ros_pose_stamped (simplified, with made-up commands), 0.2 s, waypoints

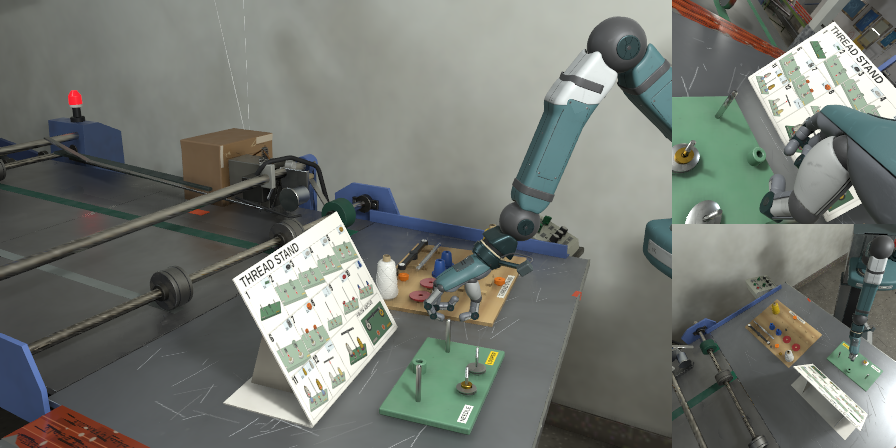R 568 -39 121, 8 -1 -100, 99 -11 8, 16, tips 17 25 106, 17 69 108, 7 43 74. Base. Camera 1010 1162 757, -17 -93 -32, -98 18 -2
pose: {position: {x: 0.5676, y: -0.0395, z: 0.1210}, orientation: {x: 0.745, y: 0.666, z: 0.027, w: 0.027}}
gripper: {position: 0.0160}
thumb: {thumb_x: 0.0169, thumb_y: 0.0251, thumb_z: 0.1065}
index: {index_x: 0.0173, index_y: 0.0688, index_z: 0.1076}
middle: {middle_x: 0.0065, middle_y: 0.0434, middle_z: 0.0737}
base: {forward: 0.0000, left: 0.0000, turn_left: 0.000}

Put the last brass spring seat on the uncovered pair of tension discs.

pose: {position: {x: 0.5706, y: -0.1874, z: 0.1379}, orientation: {x: 0.828, y: 0.561, z: 0.012, w: 0.021}}
gripper: {position: 0.0164}
thumb: {thumb_x: 0.0173, thumb_y: 0.0247, thumb_z: 0.1064}
index: {index_x: 0.0170, index_y: 0.0689, index_z: 0.1085}
middle: {middle_x: 0.0065, middle_y: 0.0434, middle_z: 0.0738}
base: {forward: -0.0005, left: 0.0000, turn_left: 0.000}
